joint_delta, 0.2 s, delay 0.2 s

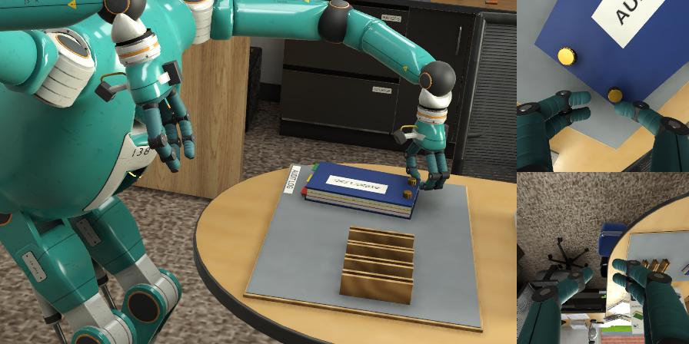R joints 90 128 -43 122 118 -75 -77, 415 -393 1033, 36 8 -93, -25 97 -1, 27, tips 0 -23 146, 12 21 147, -12 21 147. L joints 106 59 -81 67 -85 80 167, 637 272 780, 0 0 -100, -71 70 0, 29, tips 0 23 129, 12 -23 130, -12 -23 130. Torso joints 367. Base. Camera 971 -1397 1521, -36 84 -40, 91 42 6

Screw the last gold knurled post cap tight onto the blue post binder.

R500499500500500500500500t500500500i500500500m500500500 L493528500558497494524495t500501500i500505500m500505500 B500500500
